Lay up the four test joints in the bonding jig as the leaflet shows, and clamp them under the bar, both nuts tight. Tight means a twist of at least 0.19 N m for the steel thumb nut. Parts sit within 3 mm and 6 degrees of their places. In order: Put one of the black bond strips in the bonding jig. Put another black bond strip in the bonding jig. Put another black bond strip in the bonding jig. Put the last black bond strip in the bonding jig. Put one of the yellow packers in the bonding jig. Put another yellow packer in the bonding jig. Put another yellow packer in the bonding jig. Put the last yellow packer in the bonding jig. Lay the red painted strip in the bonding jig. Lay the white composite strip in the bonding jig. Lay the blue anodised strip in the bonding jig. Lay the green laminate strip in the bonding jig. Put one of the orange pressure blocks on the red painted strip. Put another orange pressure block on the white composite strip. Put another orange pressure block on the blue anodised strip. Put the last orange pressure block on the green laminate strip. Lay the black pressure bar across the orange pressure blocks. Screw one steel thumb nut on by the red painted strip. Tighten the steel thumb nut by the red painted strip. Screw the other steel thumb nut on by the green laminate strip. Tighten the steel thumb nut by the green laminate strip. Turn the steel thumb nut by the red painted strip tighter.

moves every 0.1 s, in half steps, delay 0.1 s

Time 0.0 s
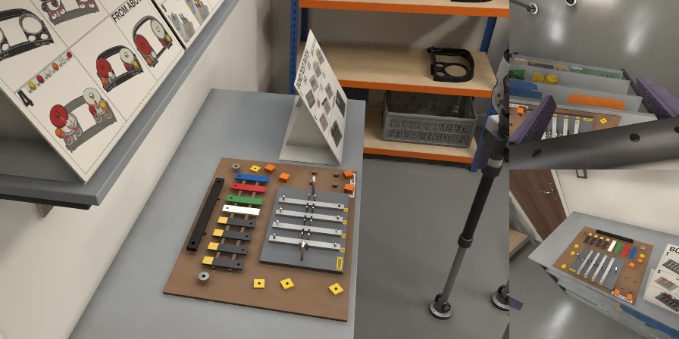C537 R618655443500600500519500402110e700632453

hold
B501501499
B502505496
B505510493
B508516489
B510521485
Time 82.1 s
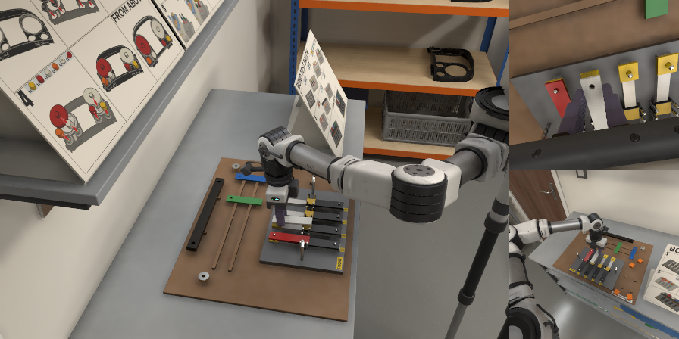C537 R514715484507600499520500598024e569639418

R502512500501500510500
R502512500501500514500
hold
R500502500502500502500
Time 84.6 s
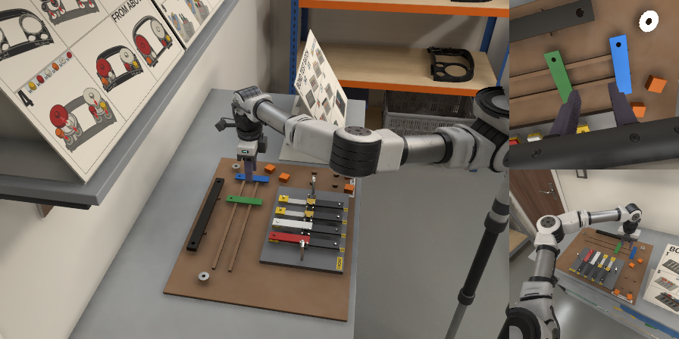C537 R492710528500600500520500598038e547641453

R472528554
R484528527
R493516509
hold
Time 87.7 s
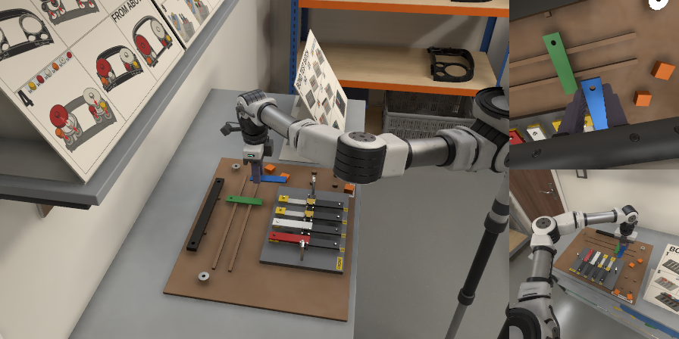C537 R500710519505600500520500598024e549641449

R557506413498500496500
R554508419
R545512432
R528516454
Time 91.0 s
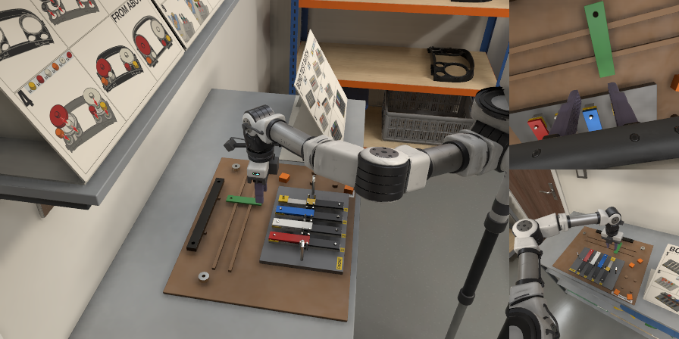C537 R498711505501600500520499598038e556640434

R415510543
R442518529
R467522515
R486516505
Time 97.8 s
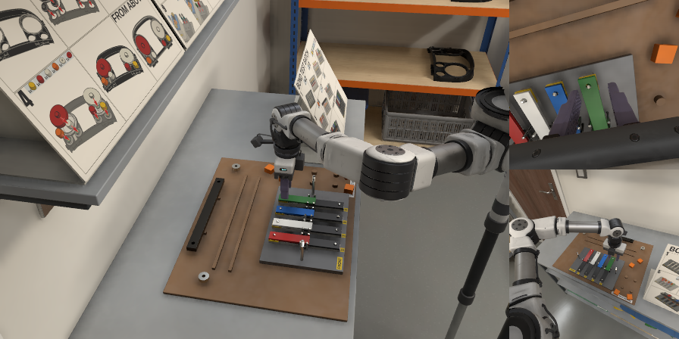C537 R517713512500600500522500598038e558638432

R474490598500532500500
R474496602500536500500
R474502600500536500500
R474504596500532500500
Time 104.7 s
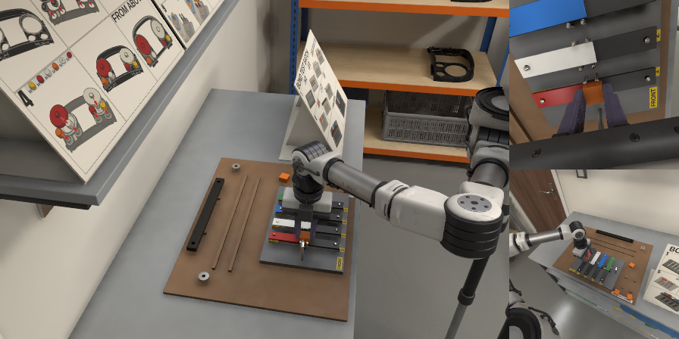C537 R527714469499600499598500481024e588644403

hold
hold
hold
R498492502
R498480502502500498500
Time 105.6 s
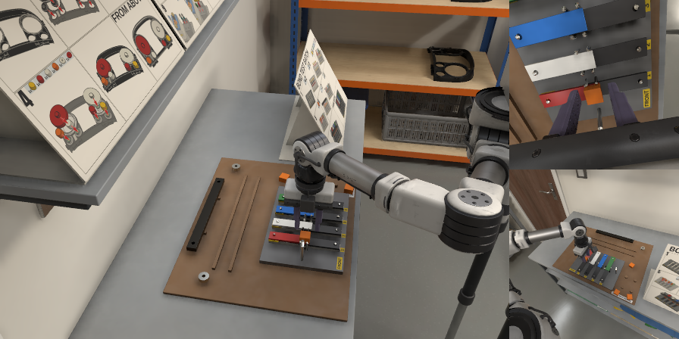C537 R529709473500600500598500481038e587642404

R559494583500506500500
R566494595500508500500
R568498597500510500500
R566502595500510500500
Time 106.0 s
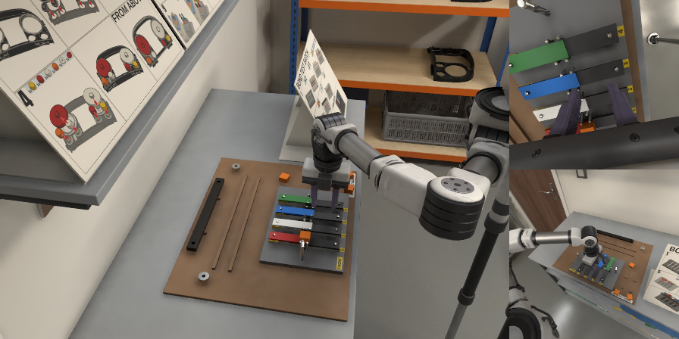C537 R542708491500600500597500475038e581639408

R564506593502508500500
R562508595502508500500
R558510592500508498500
R553514586500508498500
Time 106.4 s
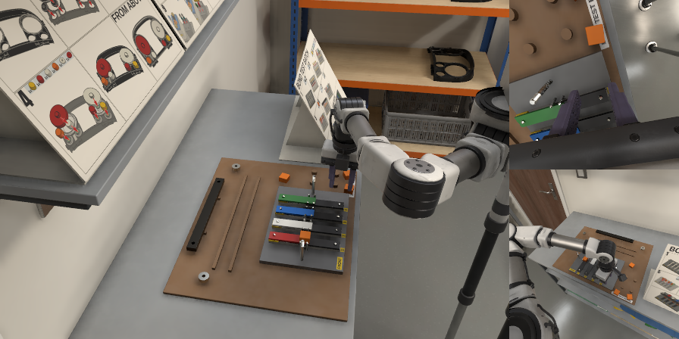C537 R555709512499600500595500469038e567638420

R542522567
R526528542502502500500
R514524519
hold
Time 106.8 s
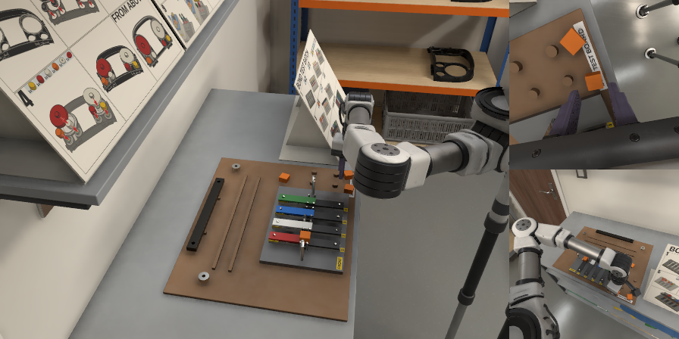C537 R563714524500600500594500466038e556639435

hold
R500502500
R500514500
R498526500
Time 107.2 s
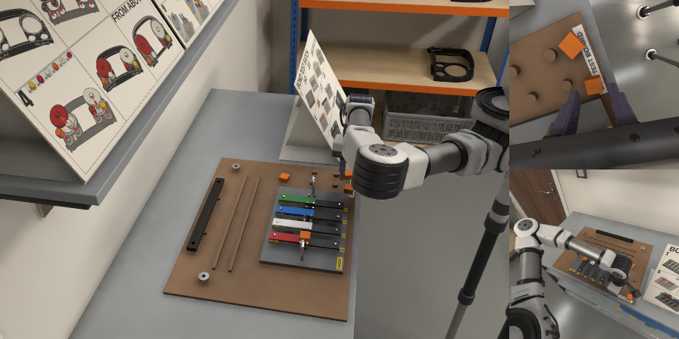C537 R563715524500600500594500466038e555640435

R498528498e496522502
R500524498
R500516498
R500510500
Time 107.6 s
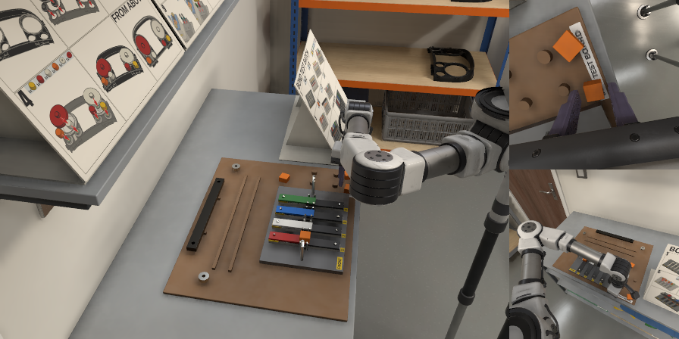C537 R563721524500600500594500466038e555643435

hold
hold
R500500500500500500477
hold
hold
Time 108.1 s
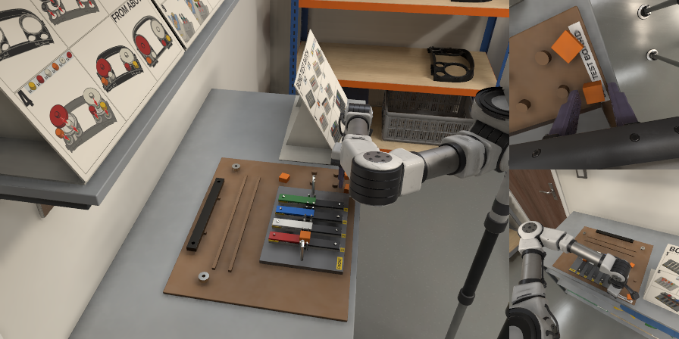C537 R563722524500600500594500466038e554644436

hold
hold
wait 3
R498482500
R494464495
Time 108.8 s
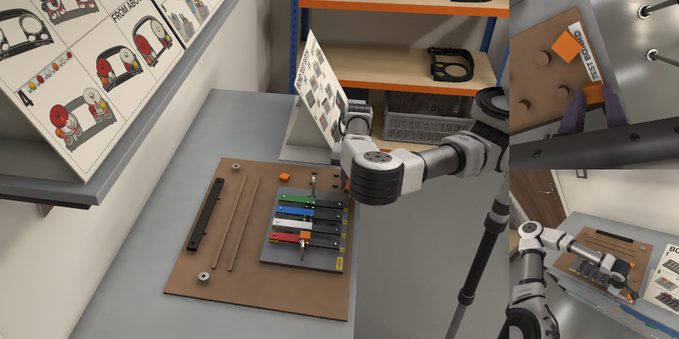C537 R563722524500600500594500466024e554644436

R480450476500498500500
R464444453500494500500
R448454432500492500500
R439472419500492500500
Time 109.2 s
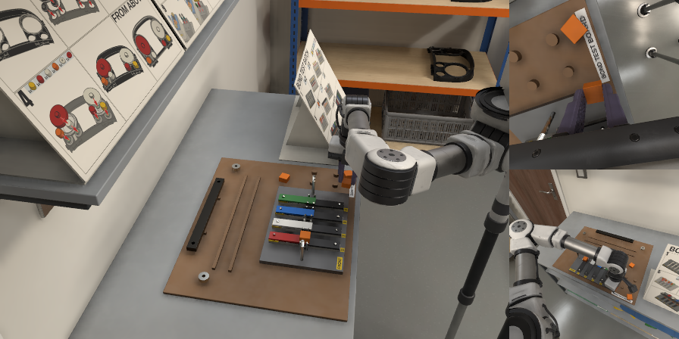C537 R559712519500600500595500468024e560639429

R435486413498492500500
R433494413498490500500
R431498417498490500500
R431502419500490500500
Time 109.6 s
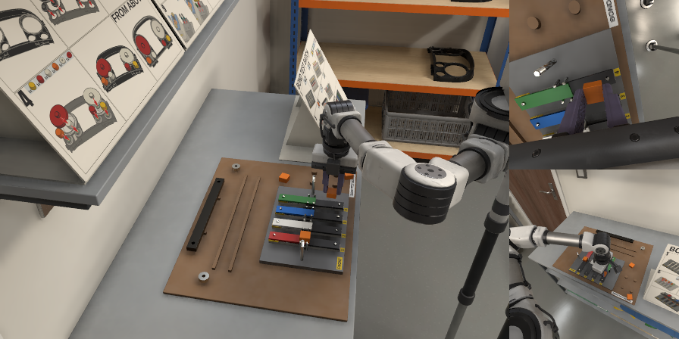C537 R546708501500600500597500474024e573638415

R433508423500492502500
R442512431498494502500
R460516453
R480520476
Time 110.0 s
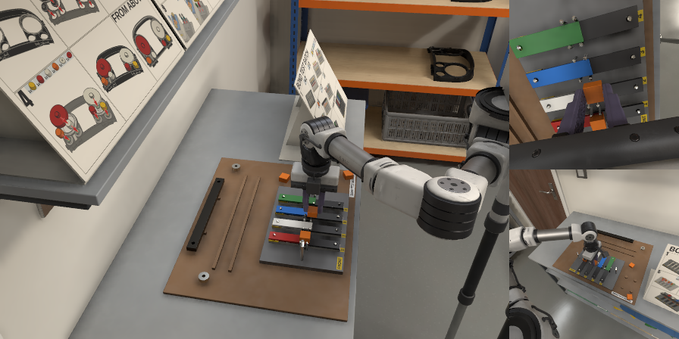C537 R532709484500600500598500480024e580640409

R493514491500500500500
R498504498
hold
hold
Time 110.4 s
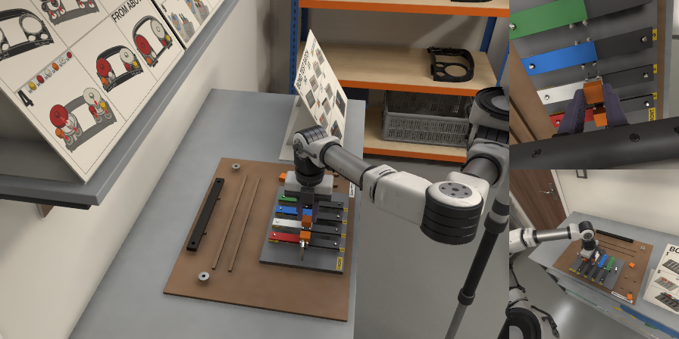C537 R529712481500600500598500480024e581641408

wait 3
R502500498
R502504498
R500510498
R500512500
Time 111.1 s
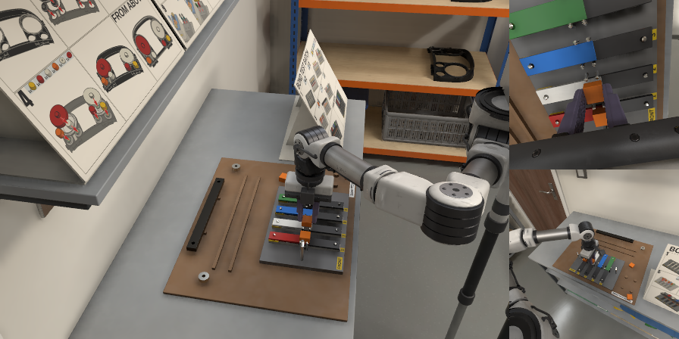C537 R529712481500600500598500480024e581641408

R500510500
R502508500
hold
hold
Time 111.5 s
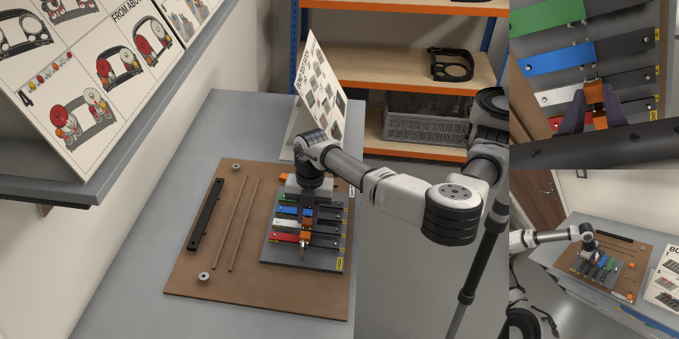C537 R529714481500600500598500480024e581642408

R500500500
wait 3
R500500500500500500515
R500500500500500500514
hold
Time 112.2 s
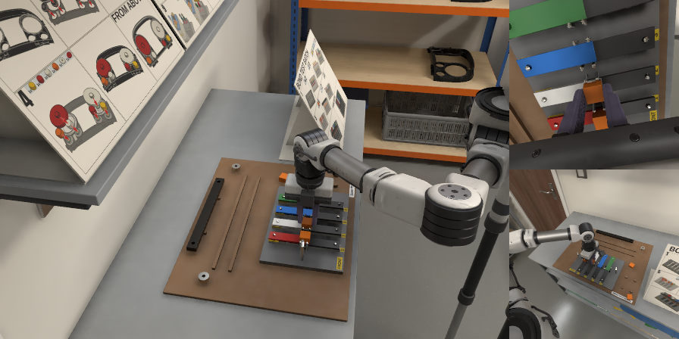C537 R529714481500600500598500480026e581642408

hold
R500498502
R501486508
R498476520500494500500
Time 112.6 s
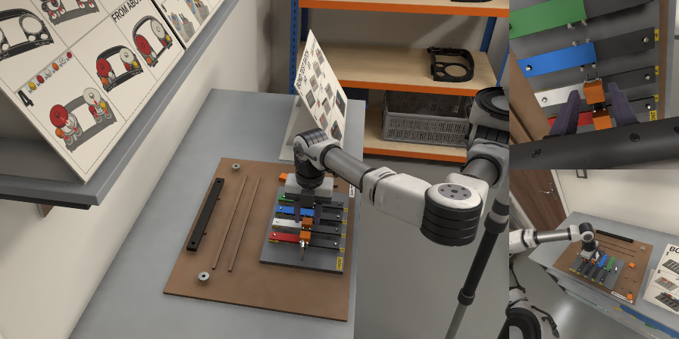C537 R529713481500600500598500480038e581642408

R492478543500482500500
R485482563500468500500
R484486574500456500500
R486490575500448500500
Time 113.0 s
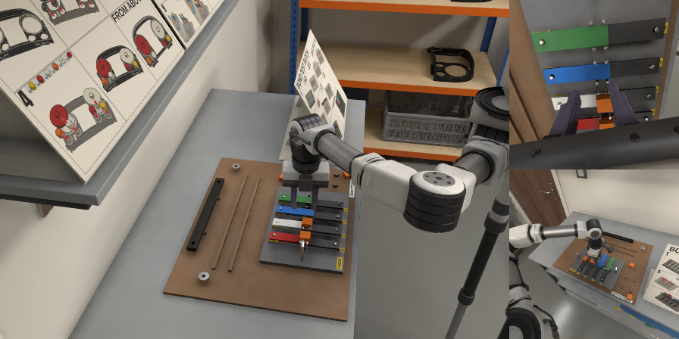C537 R527709491500600500600500497038e575639413

R488494571500446500500
R488498569500446500500
R486500571500444500500
R486502573500444502500
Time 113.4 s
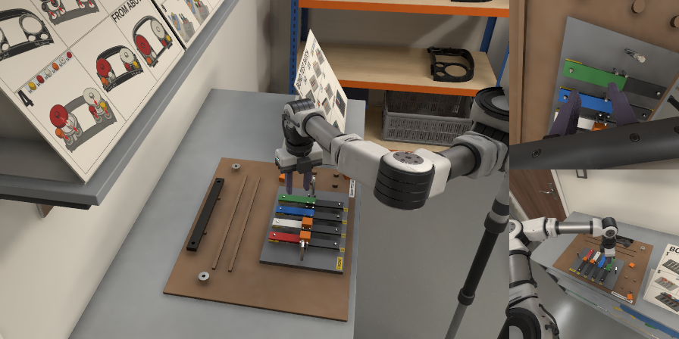C537 R524708507501600500593500536038e564637424

R486504571500446502500
R486506569500446500500
R484506570502444500500
R484508572502446502500
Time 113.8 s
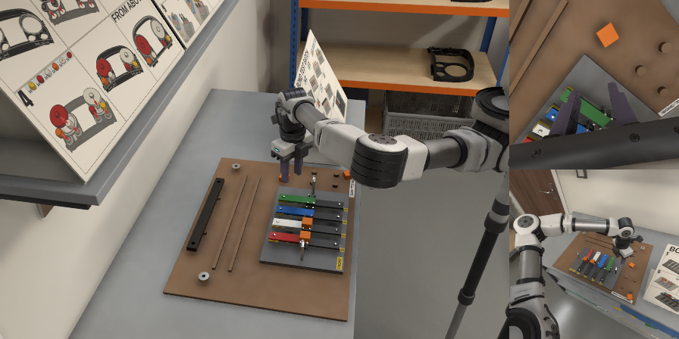C537 R521709522501600500571500570038e555635438

R486512573500452502500
R488518567500462500500
R492528545500480500500
R496530522
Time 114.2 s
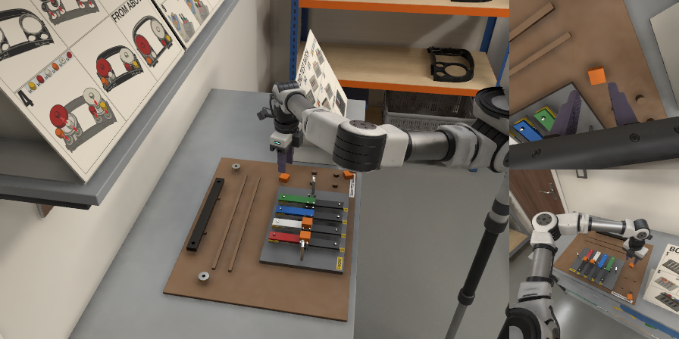C537 R518712537500600500545500589038e548636452

R499518508
hold
hold
R500514498
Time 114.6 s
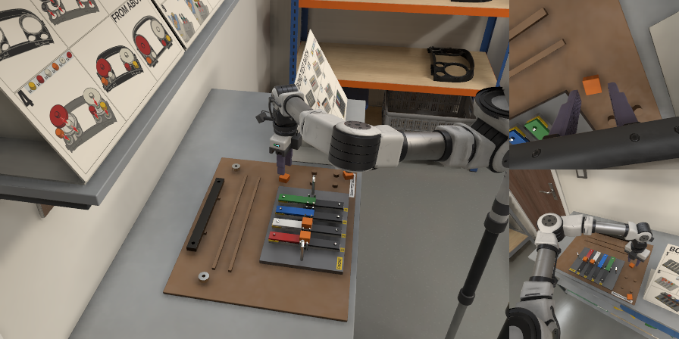C537 R518715538500600500545500589038e547639455

R500528496500498500500
R502532496
R502526496
R502518498
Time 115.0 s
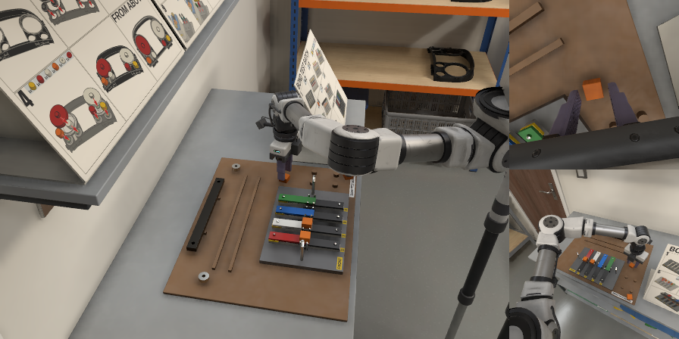C537 R518720538500600500544500590038e547641455

R500510500
hold
hold
R500500498500500500477
hold
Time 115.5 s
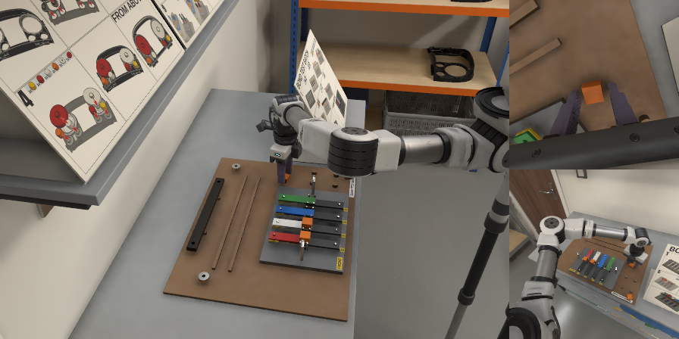C537 R518722538500600500544500590038e546642455

hold
hold
hold
hold
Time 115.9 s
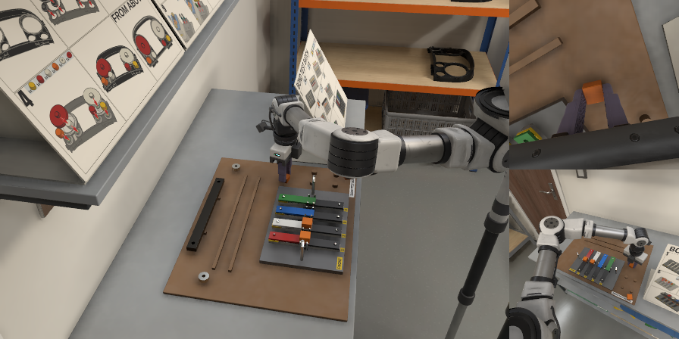C537 R518722537500600500544500590024e546642454

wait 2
R500486500
R502468498
R506450481500498500500
R513444461500494500500
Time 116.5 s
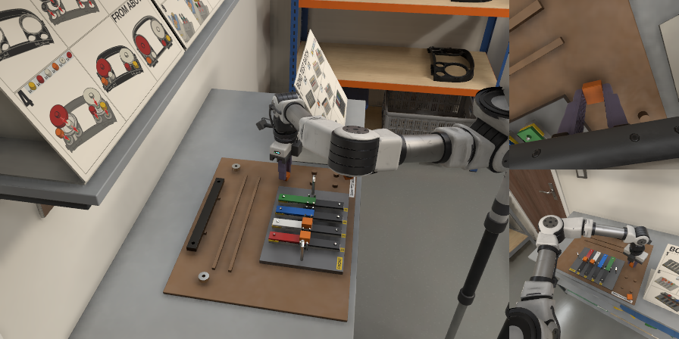C537 R518719537500600500544500590024e547640454

R521450436500488500500
R525464418500484500500
R529482409500484498500
R530494407500482498500e551492417
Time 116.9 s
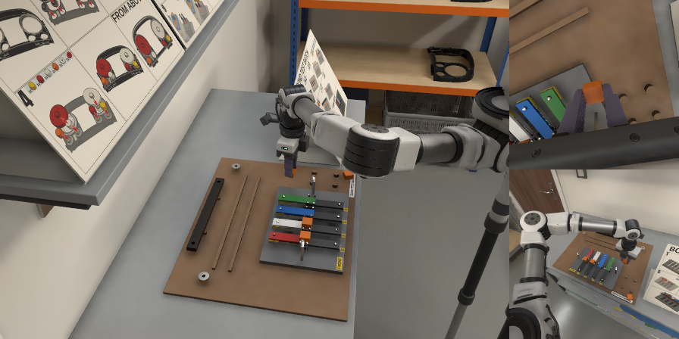C537 R522709525499600500537500593024e554633442

R530498407500482498500
R526498407500482500500
R523504414498486500500
R520510428498490498500
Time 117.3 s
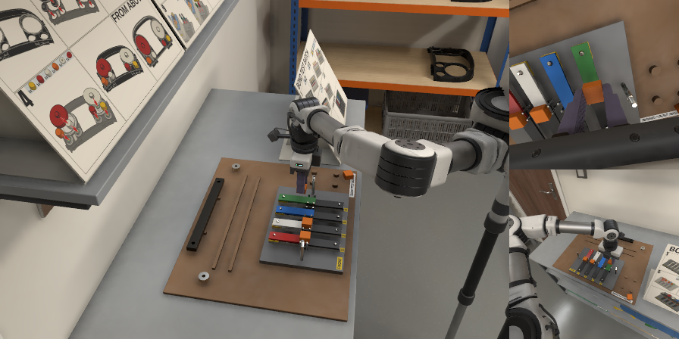C537 R528708505500600501524500597024e566631424

R514518453500494498500
R506520473
R501514490
R500504496
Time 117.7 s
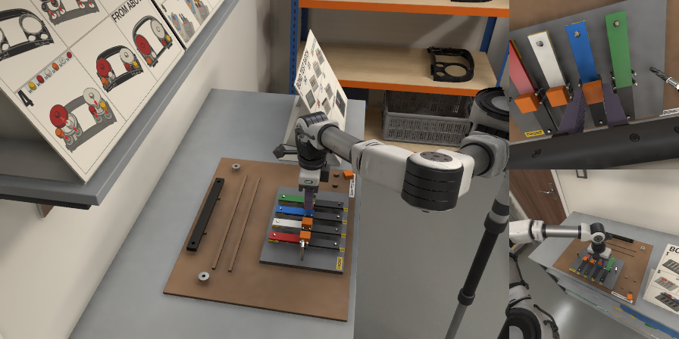C537 R532711494500600500519500598024e573631416

R500500500
hold
hold
R502500498
R502502498
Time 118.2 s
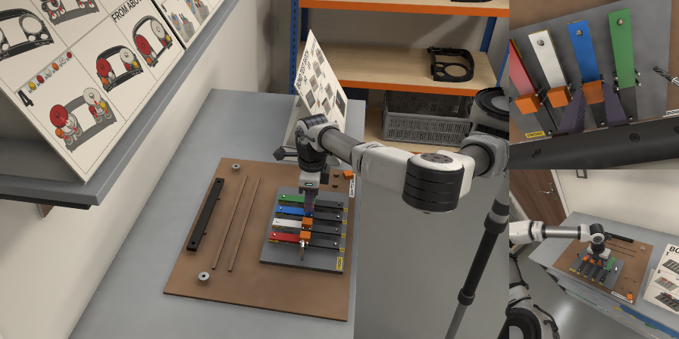C537 R532712493500600500519500598024e574631416

R502506498
R500510498
R500512500
R500512500
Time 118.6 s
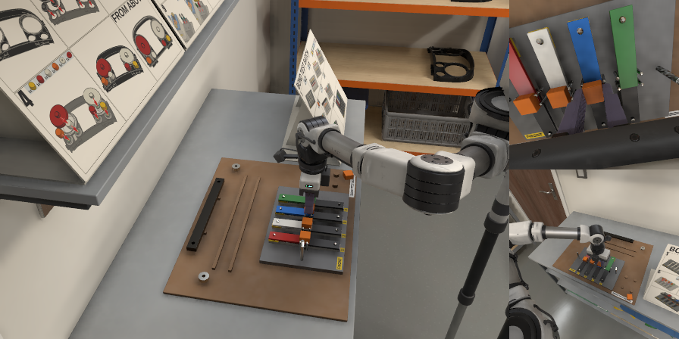C537 R532713493500600500519500598024e574632416

R500510500
hold
hold
R500504500500502500514
hold
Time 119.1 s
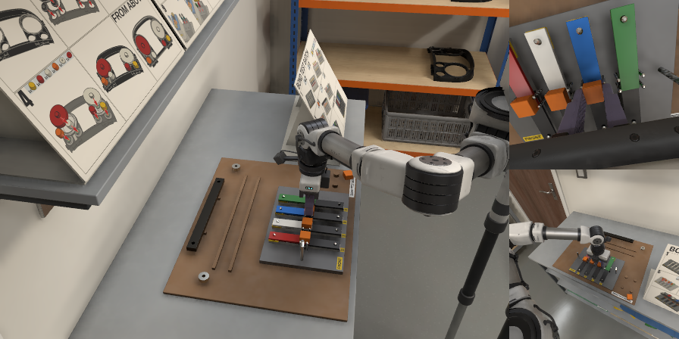C537 R532714493500600500519500598024e573633416

R500504500500500500500
hold
hold
hold
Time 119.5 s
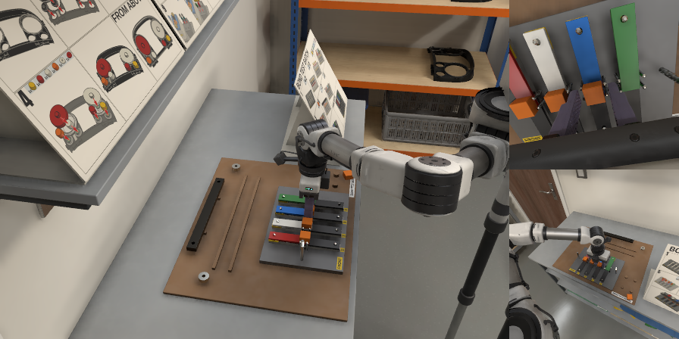C537 R532715493500600500520500598038e573633416

R500496500
R498484500
R500472502
R509474511
R520482526500498500500
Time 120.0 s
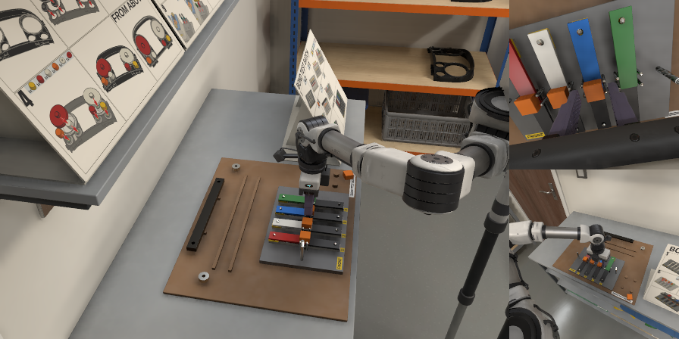C537 R532712493500600500520500598038e574631416

R534488549500490500500
R548492568500484500500
R559496581500480500500
R563496585500476500500e454496554
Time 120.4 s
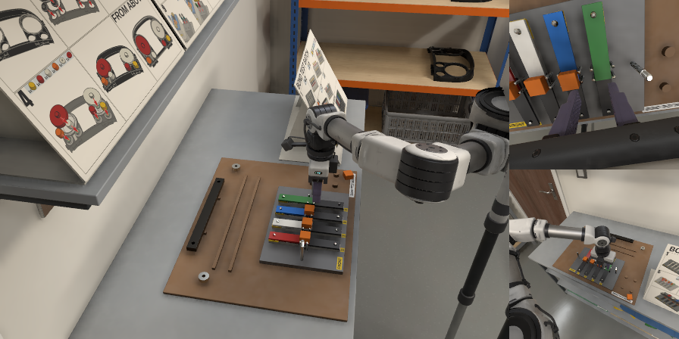C537 R539709503500600500513500599038e570628421

R561498585500474500500e446524553
R559500583500474500500e447522561
R559504583500474500500e450506574
R559506583500476500500
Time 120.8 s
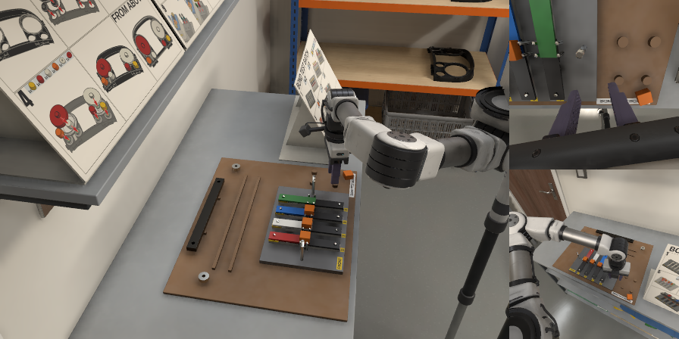C537 R551708521500600500495500600038e559630433

R555512580502480498500
R548522570502484498500
R530530546500490500500
R514528521
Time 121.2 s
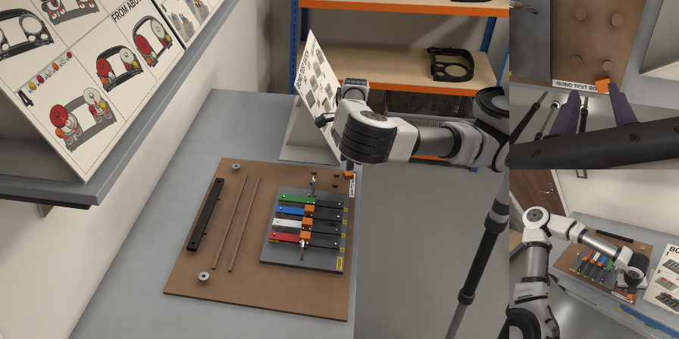C537 R563711538500600500480500598038e550630451

R504518506
hold
R500500500
hold
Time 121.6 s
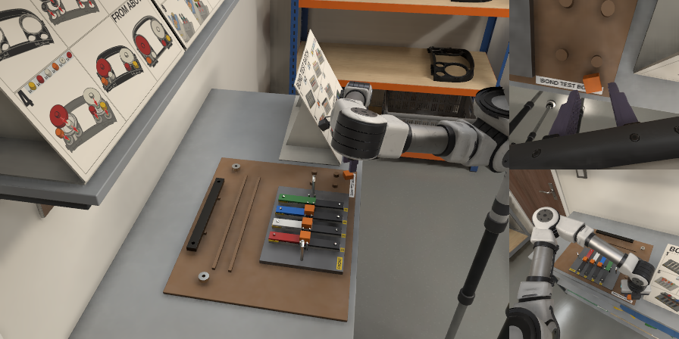C537 R565715540500600500478500598038e548631456

R500502500
R500516498
R502530496
R502532496
R502526498
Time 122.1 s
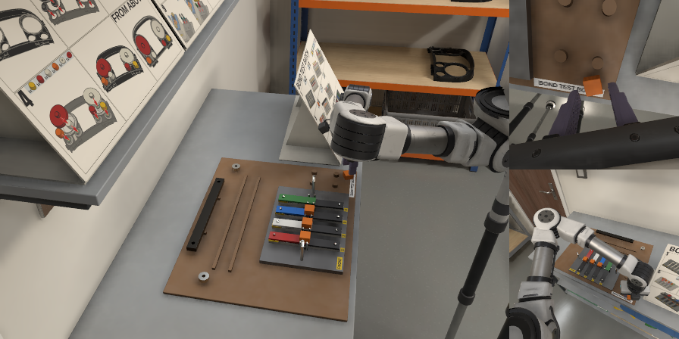C537 R565718540500600500478500598038e548633456

R500516500
R500510500
hold
R500500500
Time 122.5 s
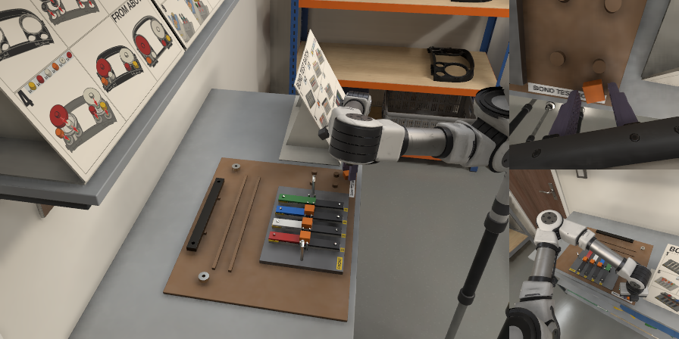C537 R565722540500600500478500598038e547635456

R500500500500500500477
hold
R500500500
hold
hold
